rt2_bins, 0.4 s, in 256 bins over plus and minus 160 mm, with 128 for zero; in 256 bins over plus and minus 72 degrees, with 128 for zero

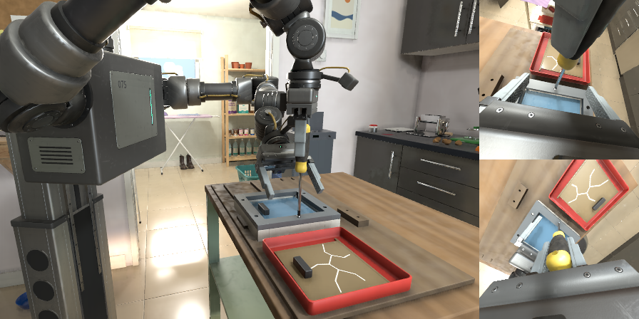R 531 -91 1104, 0 0 -100, -23 -97 0, 32. L 524 -75 1008, 32 -72 -61, -91 -40 0, 110. Base. Camera 474 -670 1216, -12 97 -23, 99 12 0

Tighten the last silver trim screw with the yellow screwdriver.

0 129 129 128 128 128 47 254 128 128 128 128 128 128 0 128 128 128
